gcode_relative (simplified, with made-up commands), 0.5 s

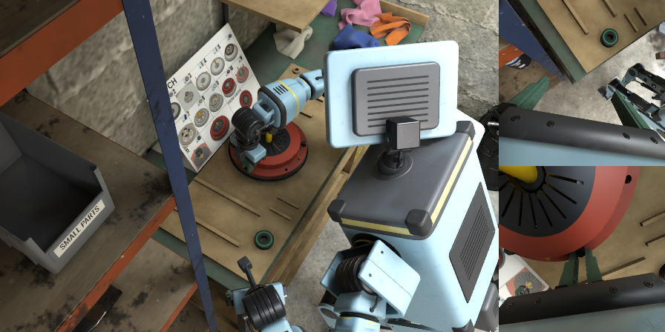R 536 47 72, 0 0 -100, -97 26 0, 14. L 289 398 154, 33 -35 -88, -72 -70 0, 110. Base. Camera 89 724 1237, 31 -48 -82, -84 -55 0

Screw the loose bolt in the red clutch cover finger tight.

T1 G91 G1 X1.6 Y-0.8 Z-0.1 A0.1 B-0.1 C-11.3 S0.0
